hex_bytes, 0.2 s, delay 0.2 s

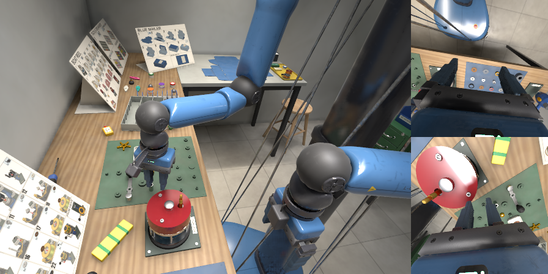R -94 507 427, 0 100 0, -98 0 19, 30. L 202 453 244, 0 100 0, 21 0 -98, 94. Base. Camera 645, 6 61 79, 100 -9 0

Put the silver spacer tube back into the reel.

69A84E90C7F97F132BAD4800800800800800800000800800800
